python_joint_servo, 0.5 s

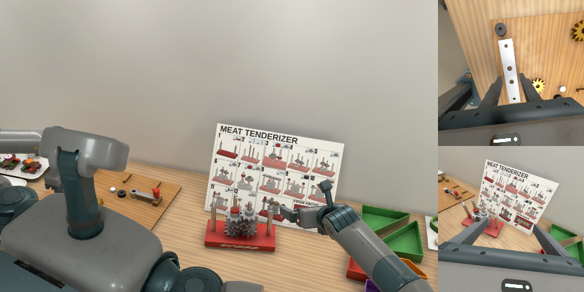R joints 98 77 -100 128 -110 32 -157, 608 -272 228, 65 53 -55, 63 -78 0, 128. L joints 89 84 -101 128 -97 81 -34, 410 455 54, 0 0 -100, 98 21 0, 49. Torso joints 724. Base. Camera -460 -565 1169, 73 39 -57, 49 -87 2
right.servo_j([1.703, 1.337, -1.750, 2.230, -1.922, 0.553, -2.734])
right.gripper.move(0.128)
left.servo_j([1.552, 1.467, -1.757, 2.225, -1.701, 1.407, -0.589])
left.gripper.move(0.049)
torso.move(0.724)
base.move(0.000, 0.000, 0.000)

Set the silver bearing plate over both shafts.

left.servo_j([1.520, 1.461, -1.774, 2.215, -1.731, 1.370, -0.587])
left.gripper.move(0.056)
